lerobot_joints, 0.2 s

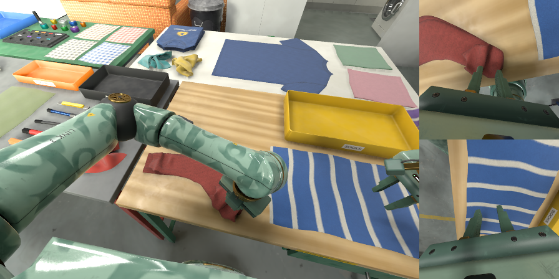R joints 73 82 -79 124 111 -99 -35, 353 -375 982, 0 0 -100, 95 31 0, 33. L joints 76 3 -100 108 104 -115 110, 309 -25 909, 9 12 -99, -57 -81 -15, 27. Torso joints 375. Base. Head 10 52. Camera 128 13 1404, 61 11 -79, 17 -99 0
{"right_j1.pos": 72.9, "right_j2.pos": 81.7, "right_j3.pos": -78.9, "right_j4.pos": 124.0, "right_j5.pos": 111.5, "right_j6.pos": -99.3, "right_j7.pos": -35.0, "right_grip.pos": 30, "left_j1.pos": 76.3, "left_j2.pos": 3.5, "left_j3.pos": -100.1, "left_j4.pos": 107.8, "left_j5.pos": 103.7, "left_j6.pos": -114.7, "left_j7.pos": 109.9, "left_grip.pos": 25, "t1.pos": 374.5, "forward.pos": 0.0, "left.pos": 0.0, "turn_left.pos": 0.0, "pan.pos": 9.9, "tilt.pos": 52.0}

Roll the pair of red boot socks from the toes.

{"right_j1.pos": 72.9, "right_j2.pos": 81.6, "right_j3.pos": -78.9, "right_j4.pos": 123.9, "right_j5.pos": 111.5, "right_j6.pos": -99.3, "right_j7.pos": -35.0, "right_grip.pos": 30, "left_j1.pos": 74.0, "left_j2.pos": 1.9, "left_j3.pos": -100.4, "left_j4.pos": 106.5, "left_j5.pos": 101.5, "left_j6.pos": -113.3, "left_j7.pos": 109.6, "left_grip.pos": 25, "t1.pos": 374.6, "forward.pos": -0.1, "left.pos": 0.0, "turn_left.pos": 0.0, "pan.pos": 9.9, "tilt.pos": 52.0}
